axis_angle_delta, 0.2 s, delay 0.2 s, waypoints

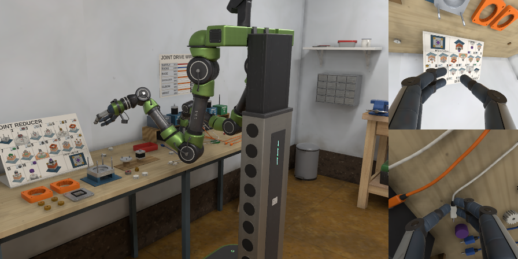R 638 -211 842, 2 5 -100, -94 33 0, 6, tips 0 -13 145, 12 10 146, -12 12 147. L 494 494 1091, 69 40 -60, -33 91 23, 24, tips 0 21 145, 12 -20 147, -12 -20 146. Base. Camera -925 1362 1443, 66 -71 -24, -73 -68 0

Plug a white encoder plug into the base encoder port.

right position: -0.3 -0.2 8.6; rotation: 0.00 0.00 -1.00 9.8; gripper: 0.0; thumb: 0.0 1.3 -0.6; index: 0.0 -1.0 -0.4; middle: 0.0 -1.2 -0.5
left position: 0.0 0.0 0.0; rotation: 0.04 0.76 0.65 0.4; gripper: 2.4; thumb: 0.0 0.1 0.0; index: 0.0 -0.1 0.0; middle: 0.0 -0.1 0.0
base: 0.0 0.1 0.0
